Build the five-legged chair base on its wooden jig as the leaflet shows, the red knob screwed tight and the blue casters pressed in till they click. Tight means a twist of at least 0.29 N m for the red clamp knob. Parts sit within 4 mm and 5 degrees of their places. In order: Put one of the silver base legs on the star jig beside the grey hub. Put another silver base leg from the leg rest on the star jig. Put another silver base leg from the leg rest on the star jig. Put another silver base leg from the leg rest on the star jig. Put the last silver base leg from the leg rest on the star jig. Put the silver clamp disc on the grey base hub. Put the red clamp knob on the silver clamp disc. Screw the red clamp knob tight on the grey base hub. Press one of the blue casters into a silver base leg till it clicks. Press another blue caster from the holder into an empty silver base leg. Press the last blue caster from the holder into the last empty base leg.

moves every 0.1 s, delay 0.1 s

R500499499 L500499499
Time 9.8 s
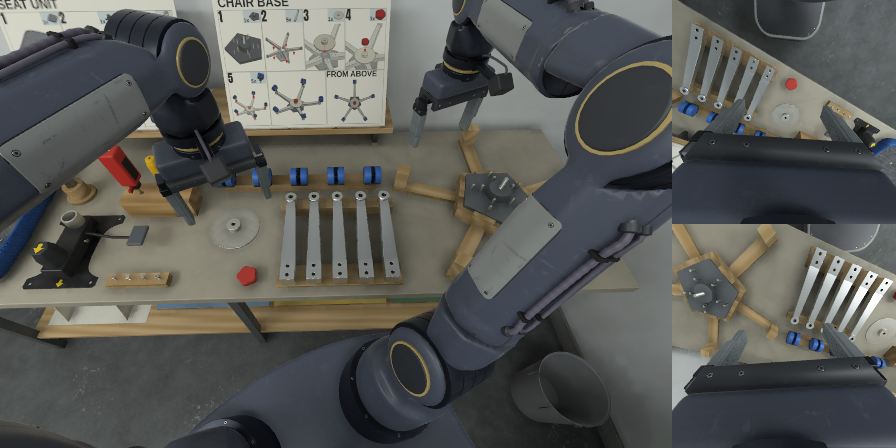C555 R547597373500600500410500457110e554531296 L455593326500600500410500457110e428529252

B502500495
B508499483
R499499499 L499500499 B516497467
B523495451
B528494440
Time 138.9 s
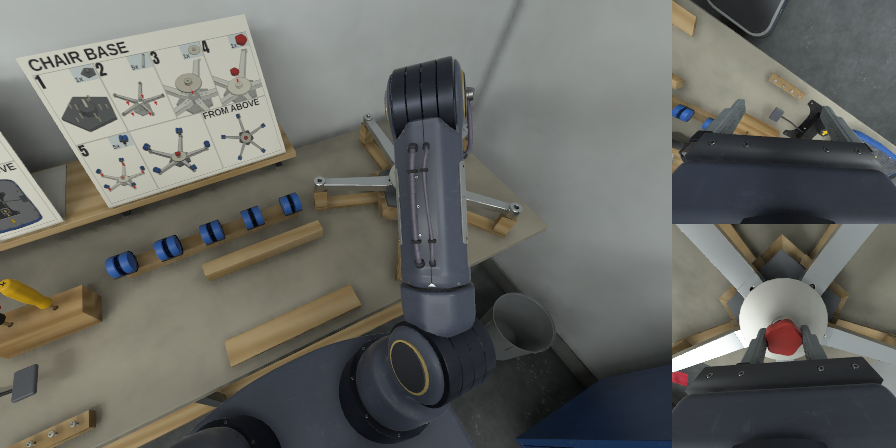C555 R552653403500600500542500591049e526556340 L373606246500600500441500419110e421543184

R500498499500500500515
R500491499
R500482499
R500469499e497489491
R498459498
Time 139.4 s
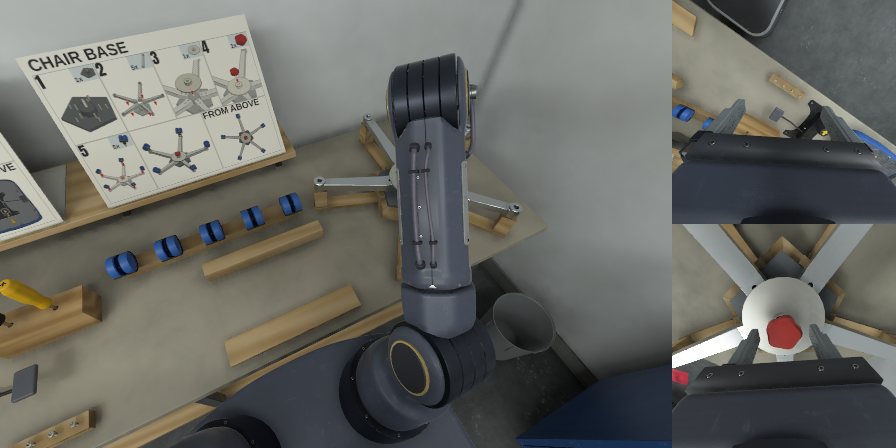C555 R552648403500600500542500591072e526555339 L373606246500600500441500419110e421543184

R497451499
R499450499
R501459500
R502473499
R501487499
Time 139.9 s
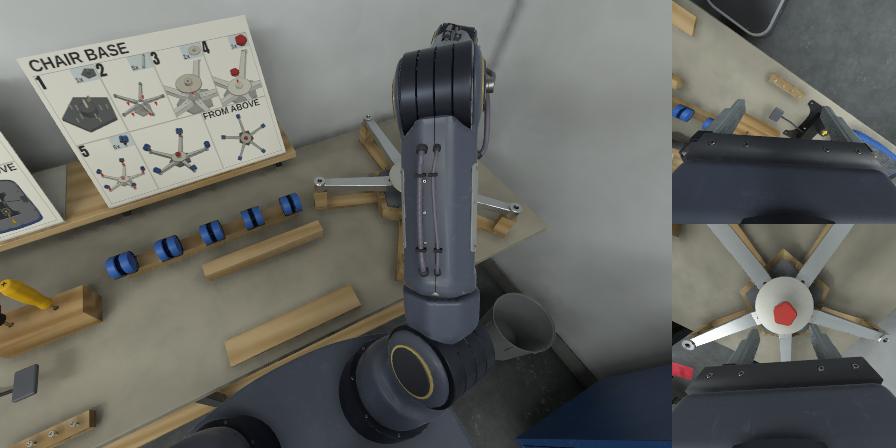C555 R552626403500600500542500591072e526548332 L373606246500600500441500419110e421543184

hold
R500499499
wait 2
R501501498
R500504496499498499500
R499508493498494498500e503499498
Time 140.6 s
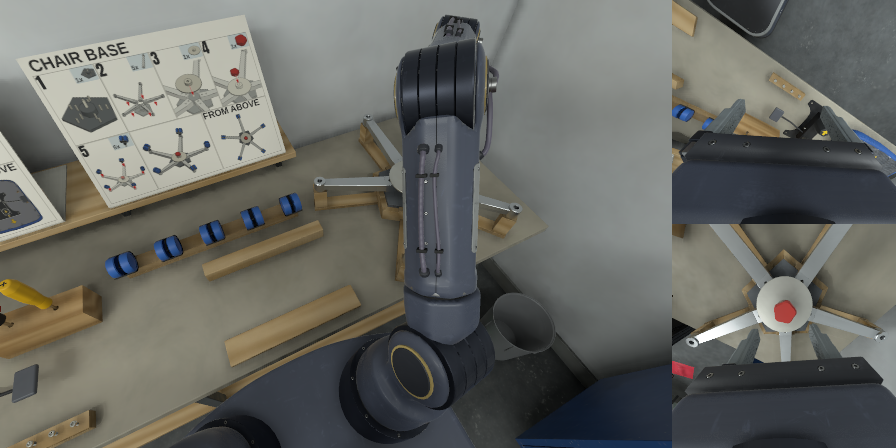C555 R552624403500600500542500591072e526547331 L373606246500600500441500419110e421543184

R497513489497491496500e506497496
R496516486496487495500e507494494
R491519484496483494500e507493493
R488520483497478493500e508492491
R483520483497473492500e509492489
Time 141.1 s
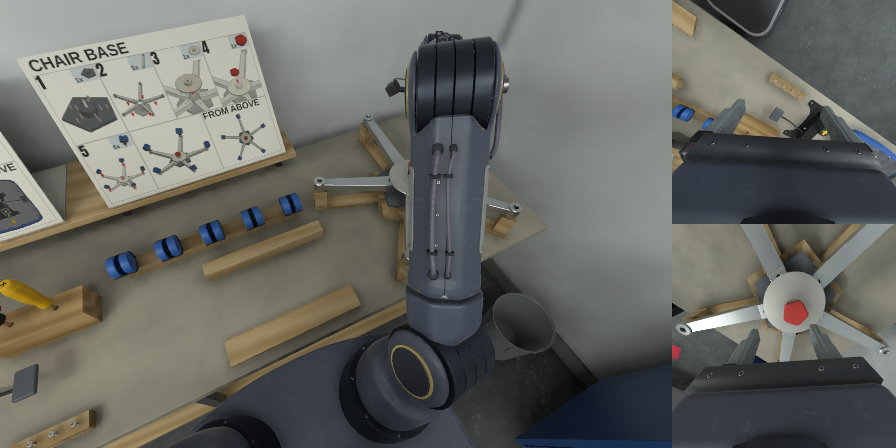C555 R549631398507600495525503597072e529545329 L373606246500600500441500419110e421543184

R478517485499468492500e510491489
R471515487501463492500e511491488
R464510489503459493500e511491487
R455506491505455493500e512491486
R448500493508453494500e512491486
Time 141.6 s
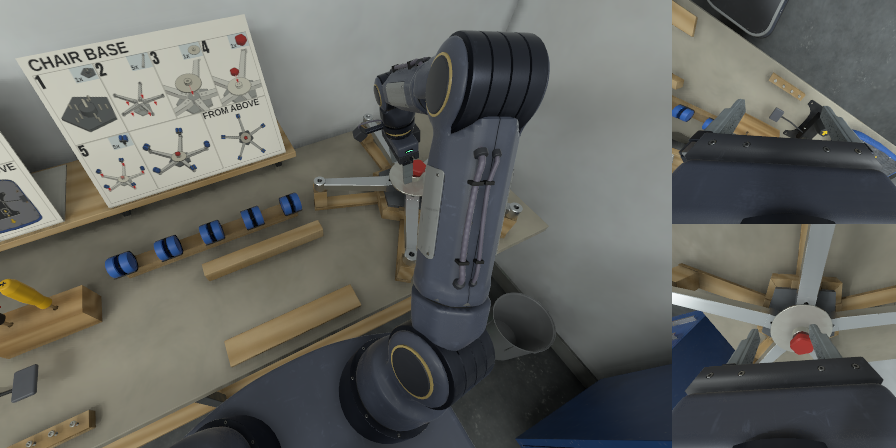C555 R536640391523597504466504594072e534540323 L373606246500600500441500419110e421543184

R442495493510451496500e512492486
R435490490512450497500e512492486
R434486485513452498500e511493487
R432483480513453498500e510494487
R435482475513456499500e509495488
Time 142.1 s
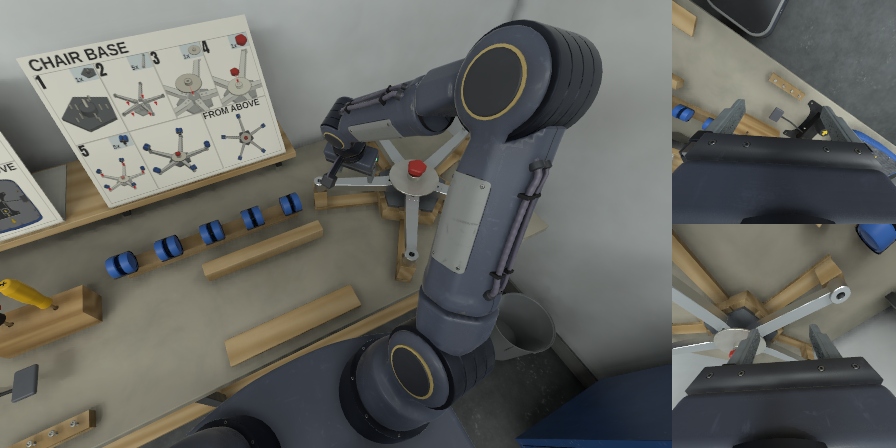C555 R505637386512591539406497535072e540536316 L373606246500600500441500419110e421543184

R443482472512462500500e508496490
R452484471511467500500e508496491
R461487473509472500500e506498493
R472490479506480500500e504499495
R483493486504487500500
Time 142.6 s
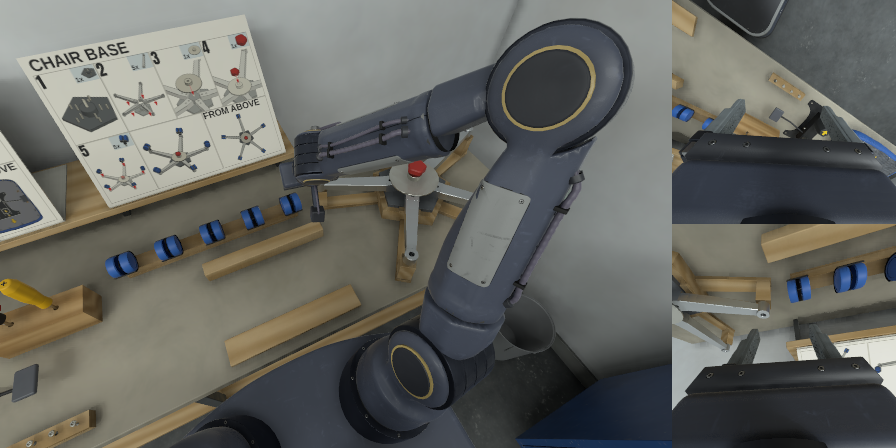C555 R477629373481581555405499469072e544534311 L373606246500600500441500419110e421543185

R492497492
R498499497501498501500
hold
hold
hold
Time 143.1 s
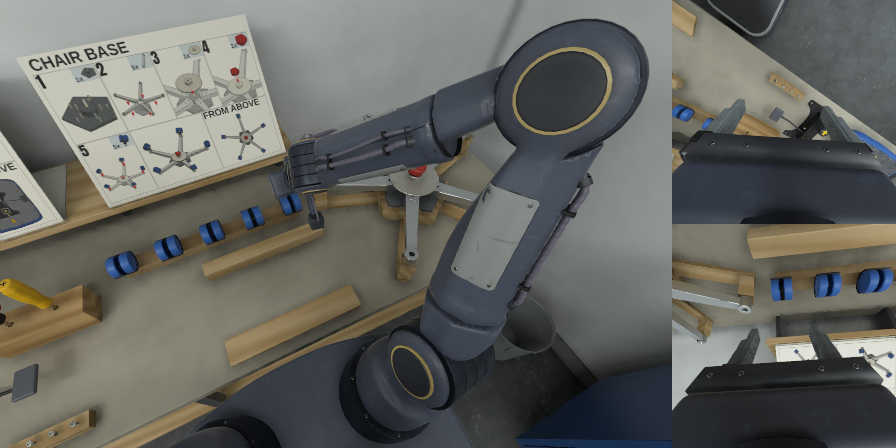C555 R472627369474579556410500457072e544534310 L373606246500600500441500419110e421543184

hold
hold
R502500500
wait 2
R501499500
hold
R501501500
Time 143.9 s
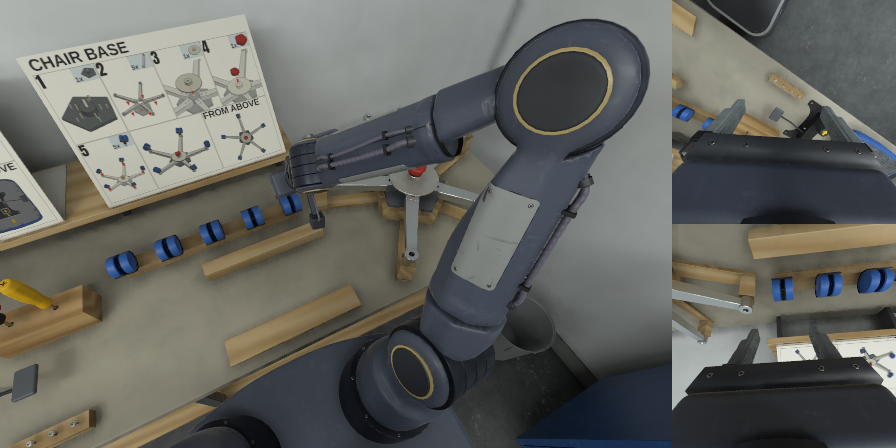C555 R472627369474579556410500457072e544534310 L373606246500600500441500419110e421543184

R500510502
R499521504
R497535507
R496542510
R496539510
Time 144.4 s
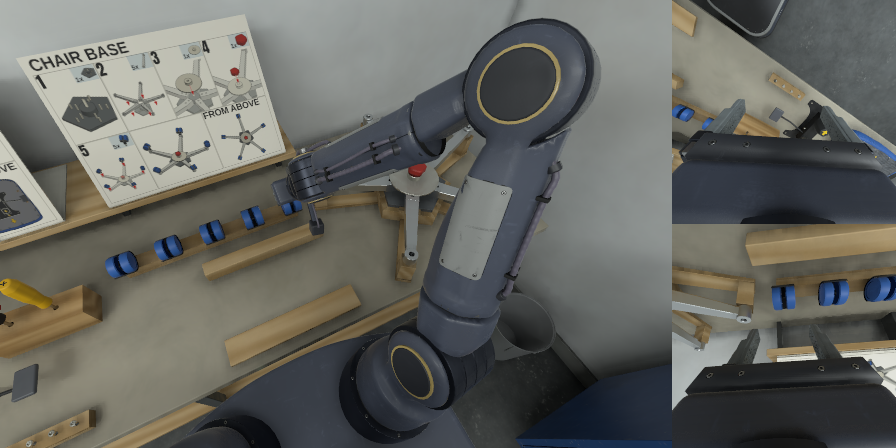C555 R471638372474579555410500457072e540536316 L373606246500600500441500419110e421543185

R496530510500500500500
R497523510
R496520511
R496517510
R496513508
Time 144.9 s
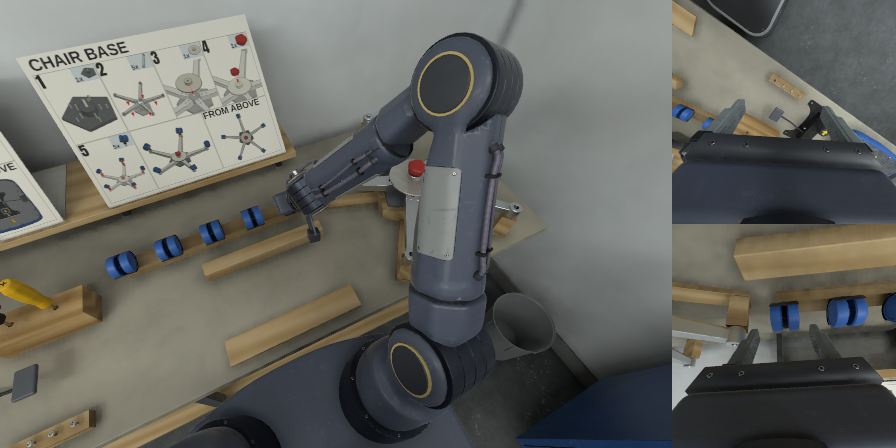C555 R469653377474579555410500457072e532545329 L373606246500600500441500419110e421543184

R498507504
hold
hold
hold
hold
R497507503
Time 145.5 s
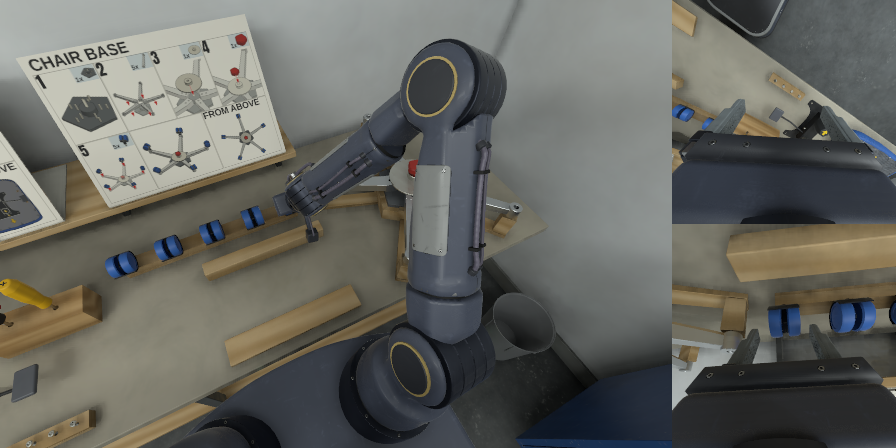C555 R468655379474579555410500457072e530548332 L373606246500600500441500419110e421543184

R494515508
R493521512
R493522513
R494521512
R495516511
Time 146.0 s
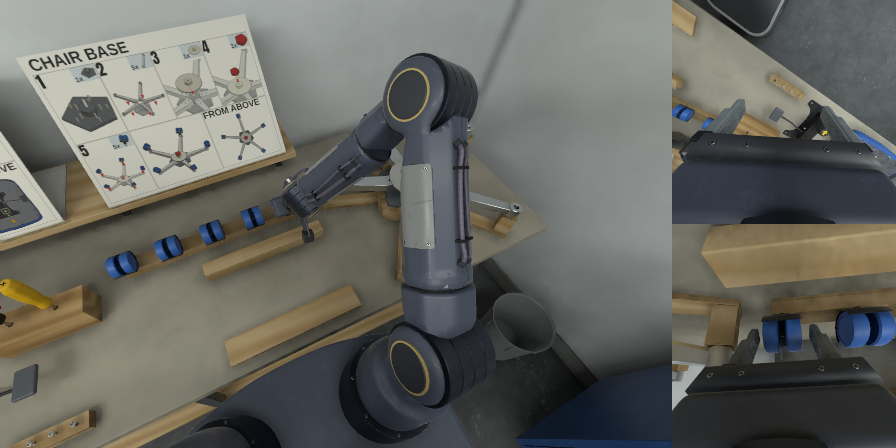C555 R464664384474579555410500457072e526555339 L373606246500600500441500419110e421543184

R498510507
hold
hold
R500499499500499500460
R500499499500499500460
R501499499500500500460
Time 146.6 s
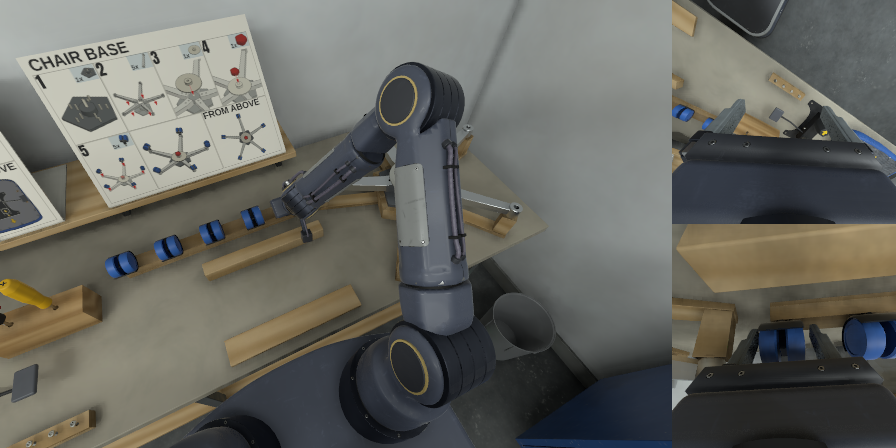C555 R463668387474579555410500457072e524559342 L373606246500600500441500419110e421543184

R501499499500500500460
R500499499500500500460
R500499499500500500490
R500498499500500500490
R501493500500500501490
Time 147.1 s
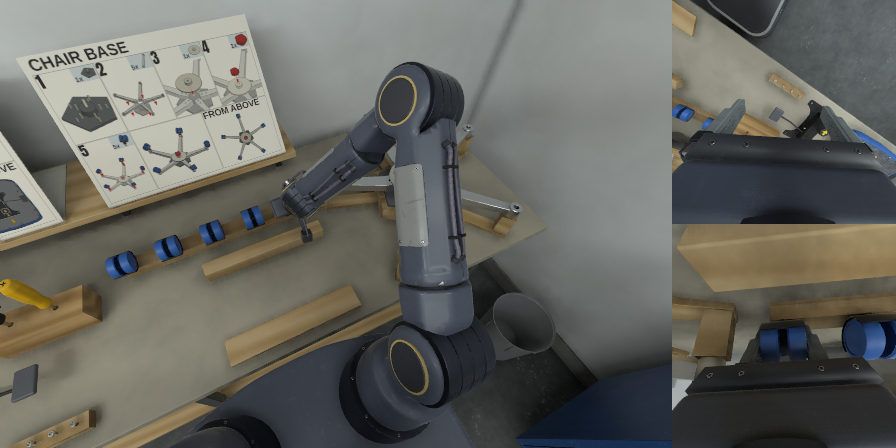C555 R463668386474579555410500457050e524559342 L373606246500600500441500419110e421543184

R501486500
R501479499
R501475498500500500500
R502469499
R501466500
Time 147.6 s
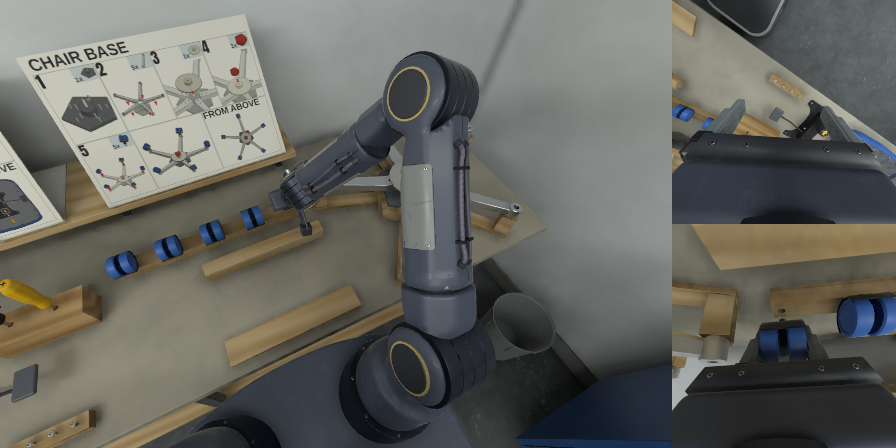C555 R463659386473579555410500457050e526554338 L373606246500600500441500419110e421543184

R501470501
R501478500
R502488500
R501494499
hold
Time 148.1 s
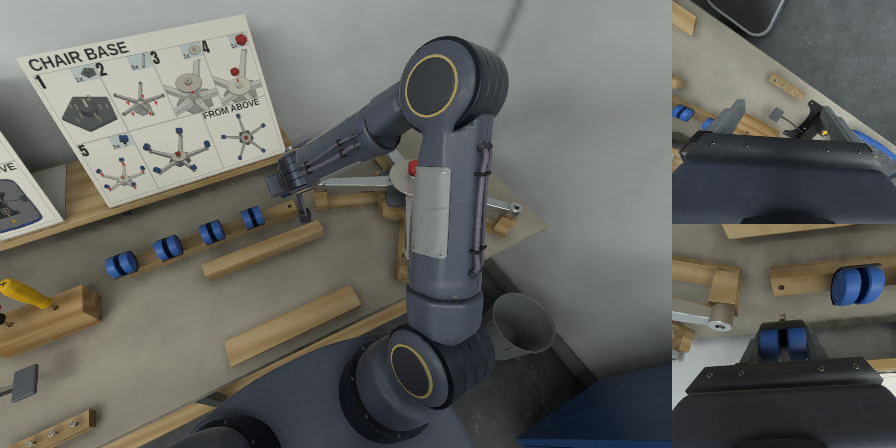C555 R464648387474579555410500457050e529546330 L373606246500600500441500419110e421543184

hold
R511497499500501500500
R523493498500502500500
R538485496498503499500
R547479494495504497500
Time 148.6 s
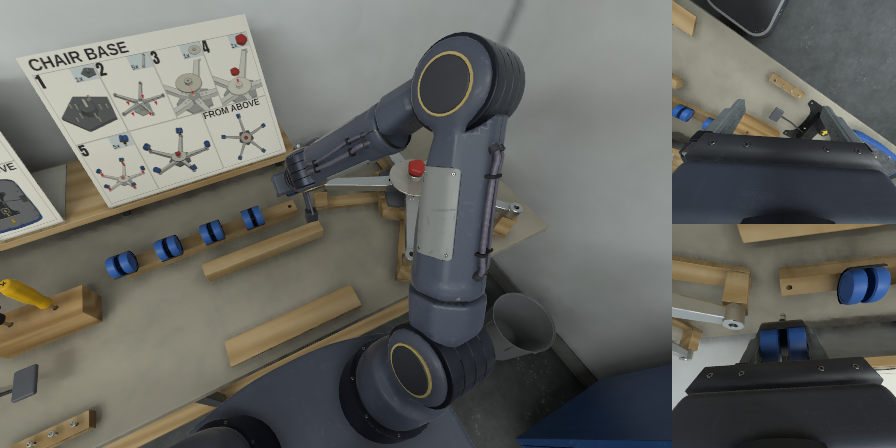C555 R470646386475580555409500458050e532544328 L373606246500600500441500419110e421543184

R547481493490505495500e538490481
R543485492485504494500e539499490
R540489491482503493500e533503494
R544488489481503494500
R555488489482504494500
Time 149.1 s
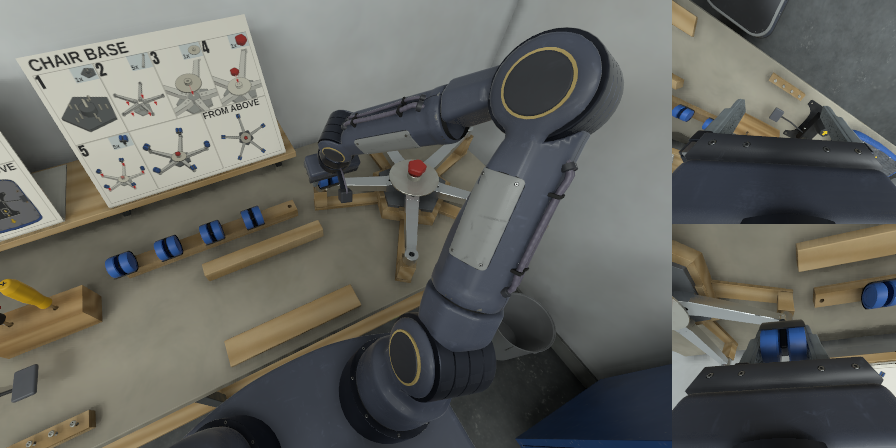C555 R492638382486592537406500465050e549540320 L373606246500600500441500419110e421543184

R565489490485505495500
R568493491492505497500
R569495491497506499500
R569497490499506500500
R568498491499505500500
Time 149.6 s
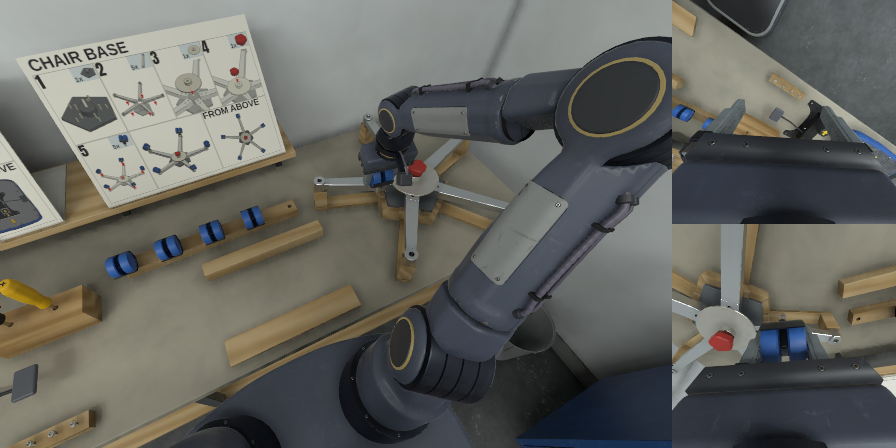C555 R525634378494597522403500474050e560537308 L373606246500600500441500419110e421543184

R566500493499505499500
R566500494499505499500
R567500494499505499500
R569499494501505500500
R569498495504505500500
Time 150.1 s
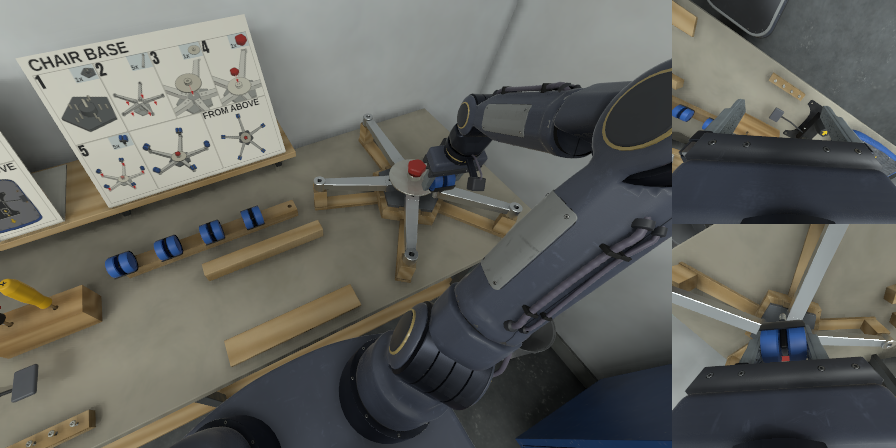C555 R560634374496598521402499483050e562534297 L373606246500600500441500419110e421543184

R565497496509505501500
R557497498516504502500
R549496500522503502500
R552496499522504501500
R558497497517505500500e514505499
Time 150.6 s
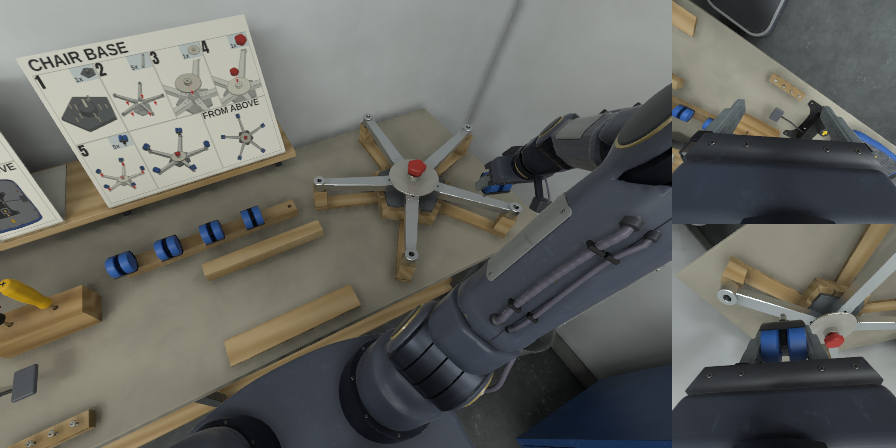C555 R590633373495589545401499490050e563533293 L373606246500600500441500419110e421543184

R554500496511504500500
R540505495505503500500
R524509496
R511512497
R504513499
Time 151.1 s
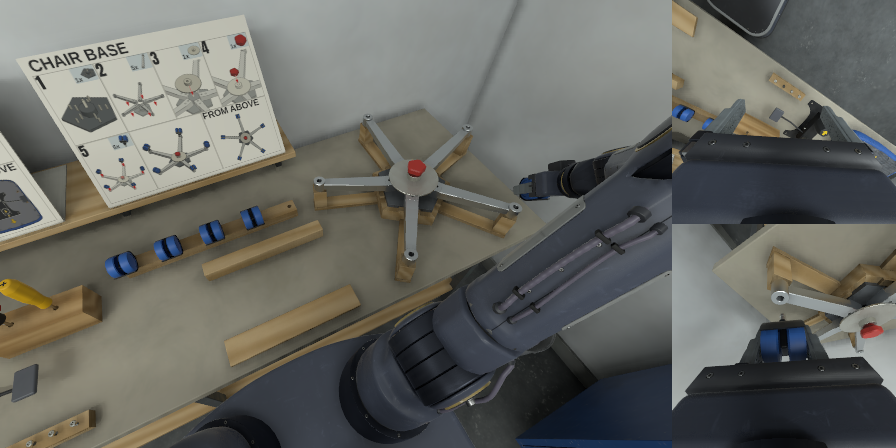C555 R611636371497583556400500495050e570537294 L373606246500600500441500419110e421543184

R501513500
R500510500
R500504499
hold
hold
